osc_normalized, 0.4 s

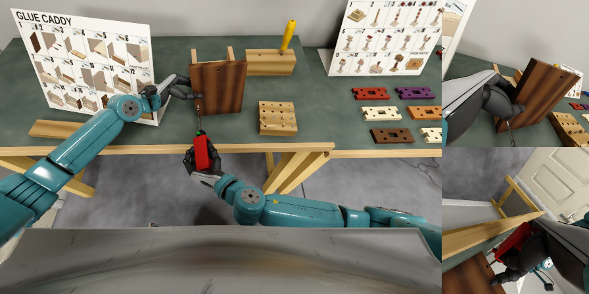R 385 54 857, 99 13 -8, -15 91 -38, 35, tips 14 22 124, 22 72 125, 5 73 125. L 560 70 910, 7 -90 -42, -100 -8 1, 11, tips 15 -35 124, 21 -61 126, 4 -61 125. Base. Head 0 62. Camera 125 0 1365, 47 0 -88, 0 -100 0

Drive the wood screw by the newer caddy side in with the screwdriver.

[0.013, 0.005, 0.000, 0.000, 0.000, 0.000, 0.57, 0.008, -0.001, 0.001, 0.000, 0.000, 0.000, 0.000, 0.000, 0.000, -0.001, -0.004, 0.001, 0.000, 0.000, 0.000, 1.00, 0.000, 0.000, 0.000, 0.000, 0.000, 0.000, 0.000, 0.000, 0.000, 0.000, 0.000, 0.000, 0.000, 0.000]
